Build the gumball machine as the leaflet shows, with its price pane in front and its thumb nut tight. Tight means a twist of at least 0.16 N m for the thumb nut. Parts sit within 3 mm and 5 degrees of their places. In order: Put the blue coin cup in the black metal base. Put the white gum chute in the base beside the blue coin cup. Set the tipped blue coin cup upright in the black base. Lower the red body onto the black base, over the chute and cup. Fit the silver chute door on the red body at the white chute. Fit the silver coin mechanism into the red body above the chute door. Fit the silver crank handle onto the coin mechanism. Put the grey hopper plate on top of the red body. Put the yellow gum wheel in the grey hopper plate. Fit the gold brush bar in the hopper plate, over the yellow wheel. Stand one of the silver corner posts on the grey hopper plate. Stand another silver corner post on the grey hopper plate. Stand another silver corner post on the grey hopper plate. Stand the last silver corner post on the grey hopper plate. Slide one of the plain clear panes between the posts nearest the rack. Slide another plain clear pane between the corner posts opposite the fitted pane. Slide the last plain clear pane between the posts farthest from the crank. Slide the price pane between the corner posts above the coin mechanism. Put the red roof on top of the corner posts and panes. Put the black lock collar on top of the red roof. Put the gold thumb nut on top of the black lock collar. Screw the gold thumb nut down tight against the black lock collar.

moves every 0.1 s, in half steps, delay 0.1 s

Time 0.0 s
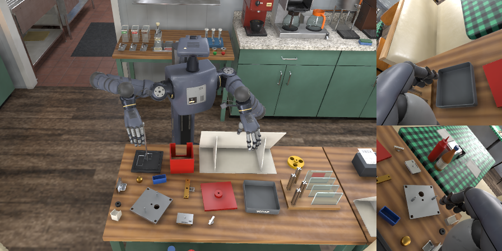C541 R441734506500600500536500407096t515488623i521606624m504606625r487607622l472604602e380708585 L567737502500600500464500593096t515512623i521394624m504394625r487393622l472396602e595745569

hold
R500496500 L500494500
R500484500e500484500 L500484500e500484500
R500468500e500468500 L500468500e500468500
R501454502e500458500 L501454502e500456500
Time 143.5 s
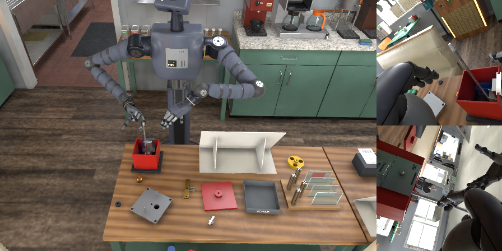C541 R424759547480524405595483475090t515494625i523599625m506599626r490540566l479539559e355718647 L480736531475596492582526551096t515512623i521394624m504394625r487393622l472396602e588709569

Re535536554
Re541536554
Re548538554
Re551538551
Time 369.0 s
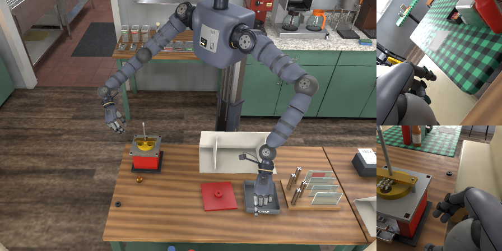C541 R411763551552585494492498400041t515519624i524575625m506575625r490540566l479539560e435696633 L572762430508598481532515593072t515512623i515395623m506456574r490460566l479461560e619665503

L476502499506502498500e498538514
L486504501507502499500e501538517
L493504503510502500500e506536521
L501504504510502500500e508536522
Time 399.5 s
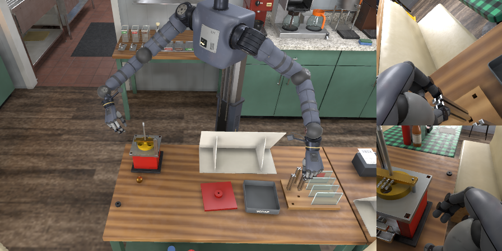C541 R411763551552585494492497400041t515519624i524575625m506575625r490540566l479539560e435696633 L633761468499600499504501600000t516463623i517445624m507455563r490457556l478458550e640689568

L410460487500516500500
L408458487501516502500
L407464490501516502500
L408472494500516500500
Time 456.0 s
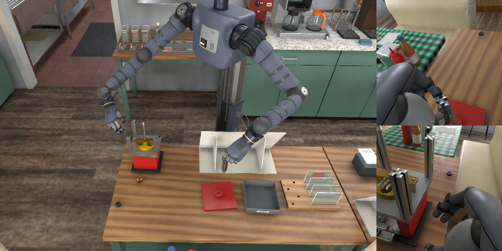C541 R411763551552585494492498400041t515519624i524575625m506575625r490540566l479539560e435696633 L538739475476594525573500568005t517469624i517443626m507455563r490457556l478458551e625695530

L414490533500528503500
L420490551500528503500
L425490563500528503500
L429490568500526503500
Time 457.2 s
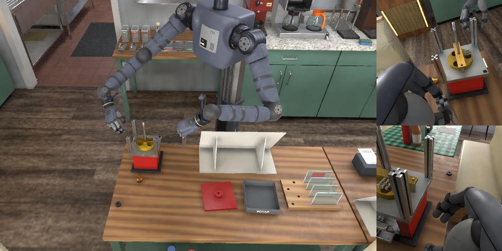C541 R411763551552585494492498400041t515519624i524575625m506575625r490540566l479539560e435696633 L491735516493594535599501517005t517469624i517443626m507455563r490457556l478458551e593708520

L443502579500514500500
L437504571498512501500
L432506562500510500500
L423510551501506502500
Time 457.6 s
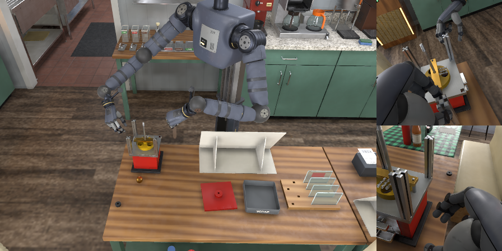C541 R411763551552585494492498400041t515519624i524575625m506575625r490540566l479539560e435696633 L478736533497594535600501507005t517469624i517443626m507455563r490457556l478458551e578713523

L416514539
L430518525
L454518513
L481512505
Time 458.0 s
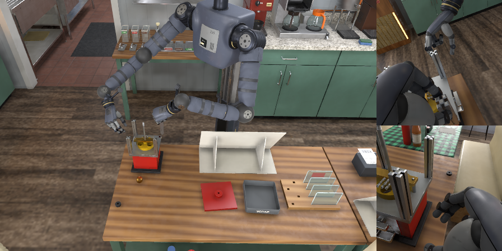C541 R411763551552585494492498400041t515519624i524575625m506575625r490540566l479539560e435696633 L462739540497593535600501505005t517469624i517443626m507455563r490457556l478458551e564715527

hold
L502500499
hold
hold
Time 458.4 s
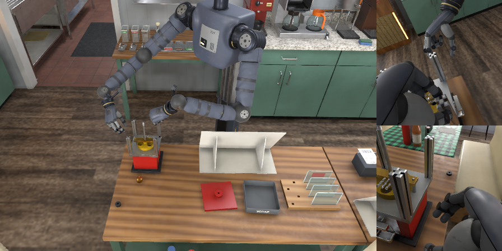C541 R411763551552585494492498400041t515519624i524575625m506575625r490540566l479539560e435696633 L461740541497593535600502505005t517469624i517443626m507455563r490457556l478458551e564715527

L500502500498502501500
L503506500498504501500
L504510499500506503500
L504510499499508506500
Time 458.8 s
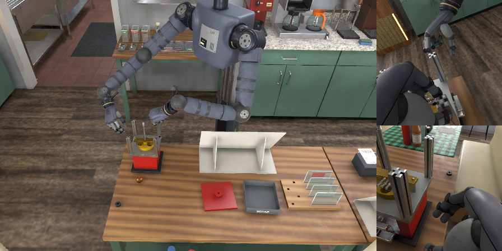C541 R411763551552585494492498400041t515519624i524575625m506575625r490540566l479539560e435696633 L461741541497594535600503503005t517469624i517443626m507455563r490457556l478458551e564715527

L503508500499506506500
L503506503500504503500
hold
hold
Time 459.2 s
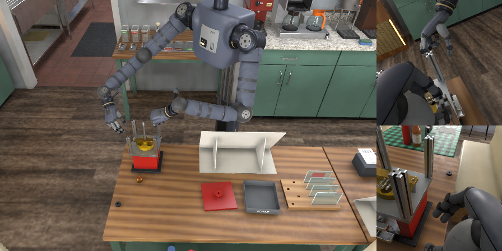C541 R411763551552585494492498400041t515519624i524575625m506575625r490540566l479539560e435696633 L461743541495594535600506499005t517469624i517443626m507455563r490457556l478458551e566715527

hold
L502502499
L503502500
hold
L503500500
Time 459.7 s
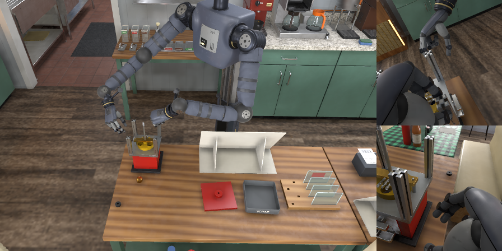C541 R411763551552585494492498400041t515519624i524575625m506575625r490540566l479539560e435696633 L462743541495594535600506499005t517469624i517443626m507455563r490457556l478458551e566715527

L503500500
L503500500
L501502502
L500504503
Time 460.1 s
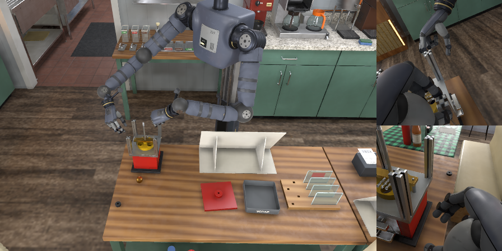C541 R411763551552585494492498400041t515519624i524575625m506575625r490540566l479539560e435696633 L462744541495594535600506499005t517469624i517443626m507455563r490457556l478458551e566715527

hold
hold
hold
L497502500500502497500
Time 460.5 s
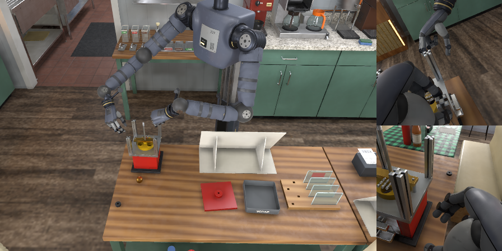C541 R411763551552585494492497400041t515519624i524575625m506575625r490540566l479539560e435696633 L462744541495594535600506499005t517469624i517443626m507455563r490457556l478458551e566715528

L493500498499502493500
L490502500499500493500
L490502500501500494500
L493502501
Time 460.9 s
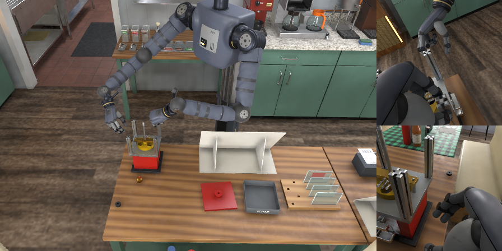C541 R411763551552585494492497400041t515519624i524575625m506575625r490540566l479539560e435696633 L460744541500594535600501498005t517469624i517443626m507455563r490457556l478458551e562715527

L497502500499500498500
L500504500
L500506500
hold
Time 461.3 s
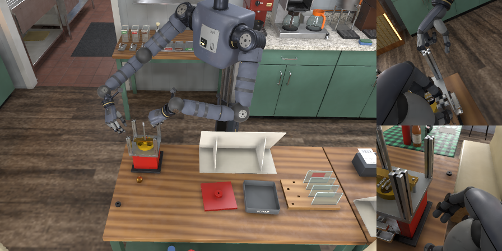C541 R411763551552585494492498400041t515519624i524575625m506575625r490540566l479539560e435696633 L460745541500594534600500498005t517469624i517443626m507455563r490457556l478458551e562715527

hold
hold
L503500500501500502500
L503504500501500504500
L503506500
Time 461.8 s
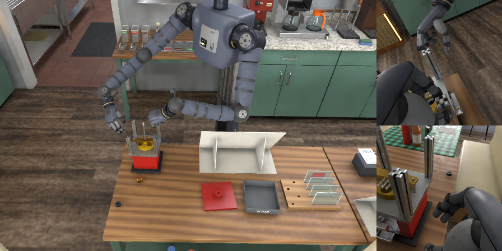C541 R411763551552585494492498400041t515519624i524575625m506575625r490540566l479539560e435696633 L460745541500594535600501498005t517469624i517443626m507455563r490457556l478458551e563715527

L503508500500500503500
L502508499
L502508499
hold
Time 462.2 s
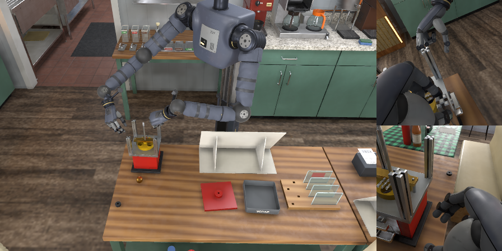C541 R411763551552585494492498400041t515519624i524575625m506575625r490540566l479539560e435696633 L460747541498594534600503498005t517469624i517443626m507455563r490457556l478458551e564715528

L500502500
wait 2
Lt501489497i501512496
Lt499500500i500501500
Lt500502500i500499500
Lt500503500i500498500
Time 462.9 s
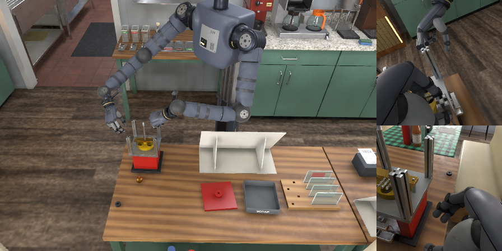C541 R411763551552585494492497400041t515519624i524575625m506575625r490540566l479539560e435696633 L460747541498594534600503498008t517471625i517442626m507455563r490457556l478458551e564715528

Lt500503500i500496500
Lt500507499i500490499m500500502r500501502l500501501
Lt499512500i499483499m500503504r500500504l501502505
L501500502t499508500i499486500m500501508r500501503l500502503
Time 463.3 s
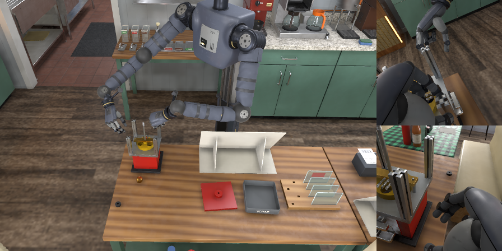C541 R411763551552585494492498400041t515519624i524575625m506575625r490540566l479539560e435696633 L460747541498594534600503498019t517478624i517433625m507456564r490458558l478459552e564715528

Li499492500m500501507r500502506l501502506
Lt499500500i499498500m500500506r500502505
Lm500500504r500500504l501501504
Li499500500r500500502
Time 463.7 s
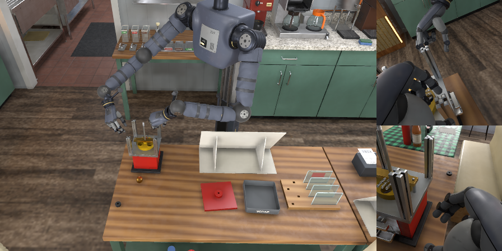C541 R411763551552585494492498400041t515519624i524575625m506575625r490540566l479539560e435696633 L461747541498594534600503498026t515482624i516425625m507457573r490459564l479461558e564715528

Lr500500502l500500501
Ll500500501
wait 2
L502492499
L503482500
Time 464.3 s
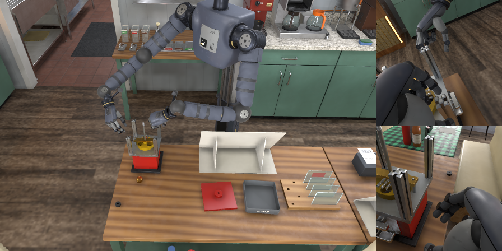C541 R411763551552585494492498400041t515519624i524575625m506575625r490540566l479539560e435696633 L461747541498594534600503498026t515482624i515424625m507457574r490459566l479461560e564715528

L503468503
L507458499500498500500
R503494503496502498500 L528460477494492499500
R507488505492504496500 L548470454490484498500e543496486
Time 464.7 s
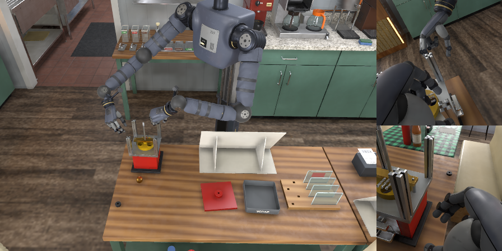C541 R411762551552585492491496400041t515519624i524575625m506575625r490540566l479539560e435696634 L463739539497594533600503501026t515482624i515424625m507457574r490459566l479461560e566714525

R509482511486506496500 L558480435489482496500
R511474514483508495500 L562488427492486496500
R510474515482510494500 L560494424492488496500
R510474515481510492500 L560498424492488496500
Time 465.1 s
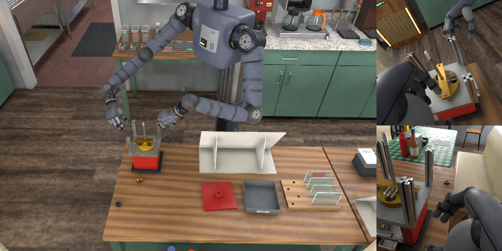C541 R414757553554582480485485402041t515519624i524575625m506575625r490540566l479539560e437700645 L477736523496597525599501513026t515482624i515424625m507457574r490459566l479461560e579711521

R509474518481508492500 L564496426492486496500
R509476518482508494500 L571496432492482496500
R510480512486508496500 L576500439495480497500
R509486508489506496500 L581504441495478497500e575476507
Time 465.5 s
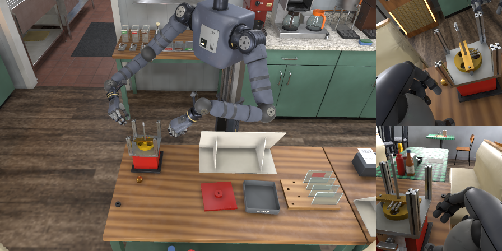C541 R416752556556576466478474406041t515519624i524575625m506575625r490540566l479539560e440704654 L492735508495598519597500526026t515482624i515424625m507457574r490459566l479461560e594706518

R505494503 L582506439495476497500
L584508438495476497500
L579510439495476497500
R500500500 L575512443495476497500
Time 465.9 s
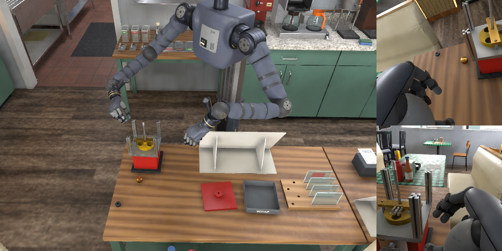C541 R416751556556574464477472407041t515519624i524575625m506575625r490540566l479539560e441704655 L510737494494599515590499543026t515482624i515424625m507457574r490459566l479461560e611699520

L578514447495476497500
L582516449495476497500e554476526
L583514454495476497500
L583514456496476495500
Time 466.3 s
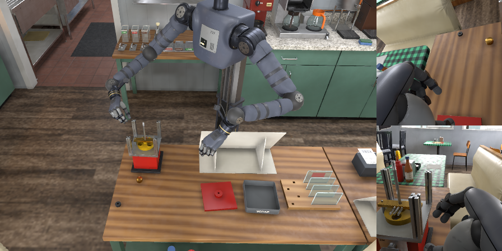C541 R416751556556574464477472407041t515519624i524575625m506575625r490540566l479539560e441704656 L528740482494599510581499559026t515482624i515424625m507457574r490459566l479461560e623693526

L583514459496476495500
L585514462495476497500
L592512467495476497500
L597510471497476497500
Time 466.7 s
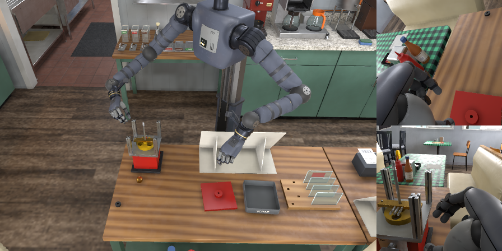C541 R416751556556574464477472407041t515519624i524575625m506575625r490540566l479539560e441704656 L547743474495600505568500573026t515482624i515424625m507457574r490459566l479461560e632690535

L597512474497476497500
L595514475497476497500
L592514475499476496500
L592512475499478496500
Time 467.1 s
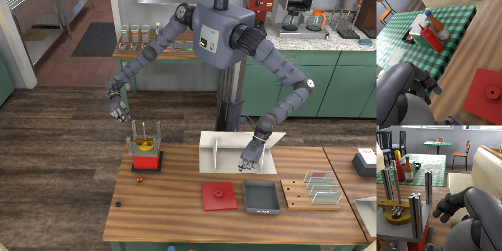C541 R416751556556574464477472407041t515519624i524575625m506575625r490540566l479539560e441704656 L568746468496600504554499584026t515482624i515424625m507457574r490459566l479461560e637688545

L594514476497478497500
L596516482497478497500
L597516486499478496500
L597516486499476496500
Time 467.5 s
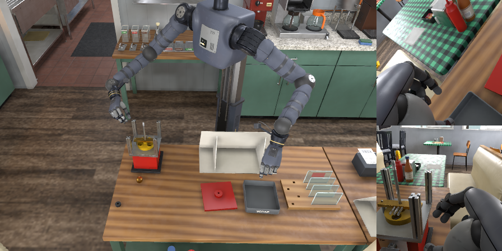C541 R416751556556574464477472407041t515519624i524575625m506575625r490540566l479539560e441704656 L590749463497600502539499592026t515482624i515424625m507457574r490459566l479461560e640686552

L594516483499476498500
L593516482499478498500
L596516482499478496500
L598516485499478496500
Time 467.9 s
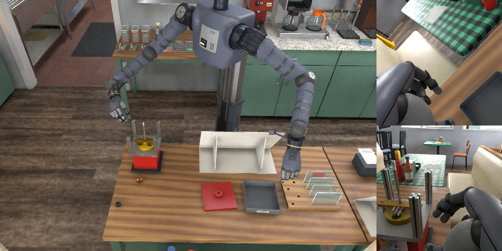C541 R416751556556574464477472407041t515519624i524575625m506575625r490540566l479539560e441704656 L611752459499600501522500598026t515482624i515424625m507457574r490459566l479461560e641686556

L599518490499482498500
L599520495499486498500
L598518498499488498500e493512508
L598516501499490498500
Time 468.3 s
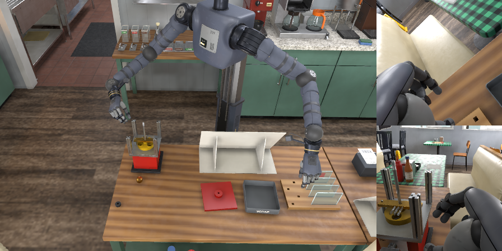C541 R416751556556574464477472407041t515519624i524575625m506575625r490540566l479539560e441704656 L633756457499600500510500599026t515482624i515424625m507457574r490459566l479461560e642686557

L597522502499492498500
L600528500499492498500
L596536498500490500500
L589540496499490498500
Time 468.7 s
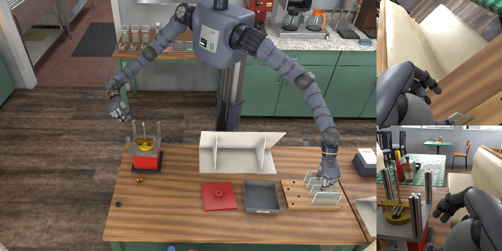C541 R416751557556574464477472407041t515519624i524575625m506575625r490540566l479539560e441704656 L655763457499600500503500600026t515482624i515424625m507457574r490459566l479461560e640687554

L567538497499494498500
L541530500
L518516501
L506506501
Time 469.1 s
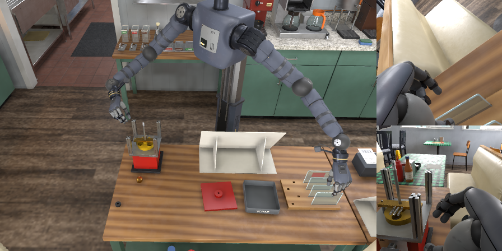C541 R416751556556574464477472407041t515519624i524575625m506575625r490540566l479539560e441704656 L665769457499600499501501600026t515482624i515424625m507457574r490459566l479461560e636691547

hold
hold
hold
Lt500503501i501496501m499500505
Lt500512501i503486501m499498521
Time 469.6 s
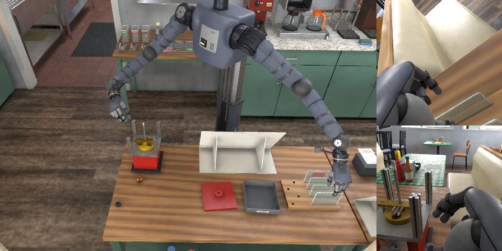C541 R416751556556574464477472407041t515519624i524575625m506575625r490540566l479539560e441704656 L665770457500600499501501600026t515482624i515424625m507457574r490459566l479461560e636691547

Lt500523500i506477500m498477542
Lt500526498i506478499m500445545
Lt500520498i506483498m501446530
Lm502461511
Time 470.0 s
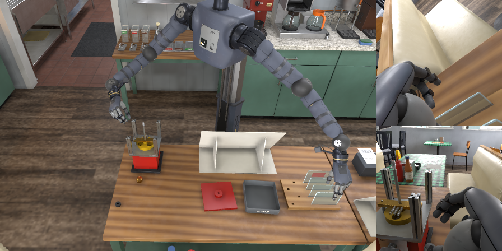C541 R416751556556574464477472407041t515519624i524575625m506575625r490540566l479539560e441704656 L665769457500600499501501600079t515506625i521400626m505424622r490459566l479461560e636691547

Lm501481500
hold
hold
hold
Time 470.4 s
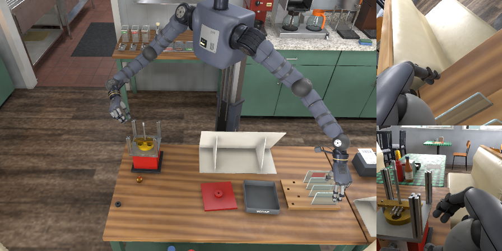C541 R416751556556574464477472407041t515519624i524575625m506575625r490540566l479539560e441704656 L665770457500600499501501600096t515512623i523396625m506395625r490459566l479461560e636691547

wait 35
L501502502t500490501i500504500m500504500
L501506502t500482501i500512500m500512500
L501508502t500483501m500512500
L501508502t500486501m500512500
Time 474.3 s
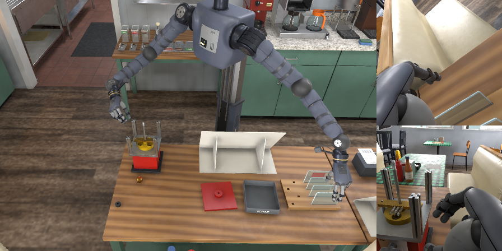C541 R416751556556574464477472407041t515519624i524575625m506575625r490540566l479539560e441704656 L665770457500600499501501600082t515500624i523405627m506401625r490459566l479461560e635691546

L501508502t500486500i500508499m500512500
L503510500497500500500t500487500i500513500m500512500
L503508500t500489500i500513500m500512500
L501508502t500490500i500512500m500512500
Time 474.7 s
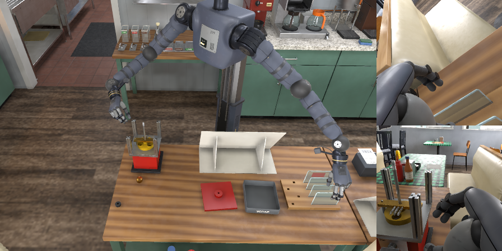C541 R416751556556574464477472407041t515519624i524575625m506575625r490540566l479539560e441704656 L666772457500600498501502600052t515484624i523417625m506416625r490459566l479461560e634693546

L501512502t500492500i500512500m500512500
L501518502t500492500i500511500m500512500
L497526500t500500499i500501500m500501500
L497530500t501491498i500503499m500504499r500500499l500499499
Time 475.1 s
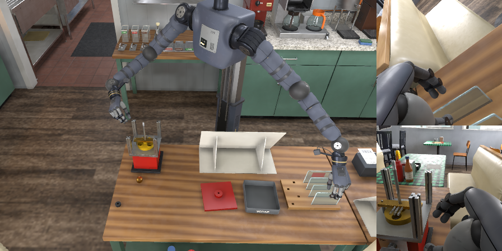C541 R416751556556574464477472407041t515519624i524575625m506575625r490540566l479539560e441704656 L666776458500600498501502600028t515474624i523431625m506430625r490459566l479461560e632695543

L500524500t500501500i500501500m500501500r500501500l500499500
L502516499t500492499i500506500m500506499r500500499l500500499
Lt501487496i499508498m500508497r500500497l500500497
Lt500501500i500499500m501500500r500500501l500500501
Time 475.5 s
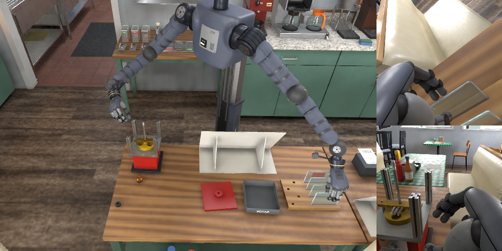C541 R416751556556574464477472407041t515519624i524575625m506575625r490540566l479539560e441704656 L666781458500600498501502600021t515470623i523434625m506433625r490460565l478461559e629696539

Lt500496500i500502500m500503500r499500500l501500500
Lt499509503i501497501m500498502r500500502l501500502
Lt500499500i500501500m500501500
Lt500506501i500499501m500498501l500500501
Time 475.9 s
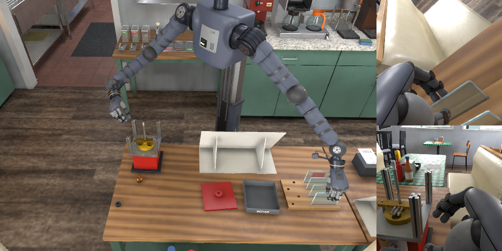C541 R416751556556574464477472407041t515519624i524575625m506575625r490540566l479539560e441704656 L666781458500600498501502600019t515469624i524435625m506436625r490460565l479461559e629696539

L498500501t500498501i500503501m500503501r500500501
hold
Lt500496500i500506500m500505500
Lt500495500i500507500m500506500
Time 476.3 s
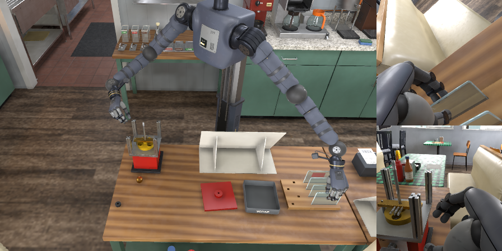C541 R416751556556574464477472407041t515519624i524575625m506575625r490540566l479539560e441704656 L666781458500600498501502600014t515467625i524438626m506438626r490460566l479461560e629696540

Lt500495500i500507500m500506500
Li500507500m500505500
Lt500495500i500507500m500506500
Lt500495500m500506500
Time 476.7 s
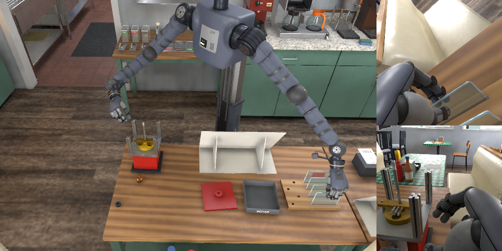C541 R416751556556574464477472407041t515519624i524575625m506575625r490540566l479539560e441704656 L666781458500600498501502600002t515462625i524446626m506445626r490460566l479461560e629696540

Lt500499499i500503499m500501499
Lt501490496i498506497m500503497r500500499l500500499
Lt502481492i497509496m499506495r500500497l500500497
Lt502476490i497512495m499509495l501500497
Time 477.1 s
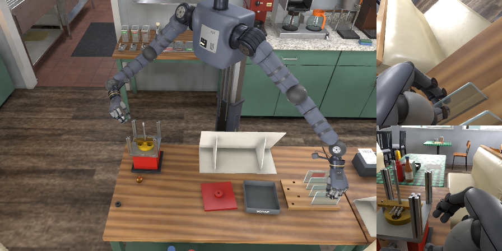C541 R416751556556574464477472407041t515519624i524575625m506575625r490540566l479539560e441704656 L666781458500600498501502600000t515461624i523448626m507447624r490460565l479461559e629696540

Lr500500497
L500498500t503479491r500500497l501499498
L501492502l500500498
L501484502r500500497l500500498
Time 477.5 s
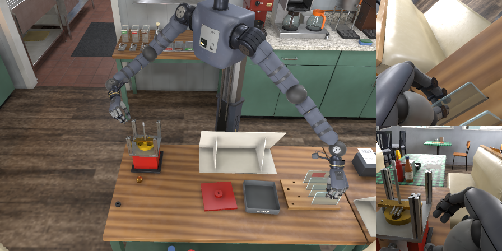C541 R416751556556574464477472407041t515519624i524575625m506575625r490540566l479539560e441704656 L666780458500600498501502600000t516460624i525448626m506447624r490460562l479460556e629696540

L501480502r500500497l500500498
L501480502
L500480503r500499497l500499498
L497482503
